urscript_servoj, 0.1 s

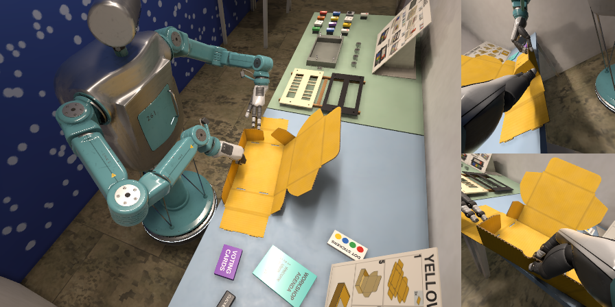R joints 84 34 -95 122 35 -65 98, 458 -14 835, -9 34 -94, 99 14 -4, 0, tips 16 38 124, 21 49 125, 4 51 124. L joints 26 51 -16 106 87 -79 -47, 436 266 803, -7 -7 -99, -32 95 -5, 29, tips 56 -104 75, 27 -143 96, 4 -153 102. Torso joints 232. Base. Camera 763 -569 1590, -33 57 -75, 91 39 -11
servoj([1.4617, 0.5906, -1.6529, 2.1234, 0.6114, -1.1390, 1.7064]) # right
rq_move(255) # right
set_thumb([0.016, 0.038, 0.124]) # right
set_index([0.021, 0.049, 0.125]) # right
set_middle([0.004, 0.051, 0.124]) # right
servoj([0.4595, 0.8855, -0.2758, 1.8463, 1.5100, -1.3715, -0.8126]) # left
rq_move(177) # left
set_thumb([0.056, -0.104, 0.075]) # left
set_index([0.027, -0.143, 0.096]) # left
set_middle([0.004, -0.153, 0.102]) # left
set_torso([0.232])
set_base([0.000, 0.000, 0.0000])

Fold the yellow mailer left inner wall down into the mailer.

servoj([1.4522, 0.5865, -1.6617, 2.1130, 0.6029, -1.1365, 1.7058]) # right
set_thumb([0.019, 0.068, 0.109]) # right
set_index([0.018, 0.027, 0.114]) # right
set_middle([0.004, 0.045, 0.122]) # right
servoj([0.2814, 0.9109, -0.1434, 1.8132, 1.6272, -1.2690, -1.0456]) # left
set_thumb([0.056, -0.104, 0.074]) # left
set_middle([0.004, -0.154, 0.101]) # left
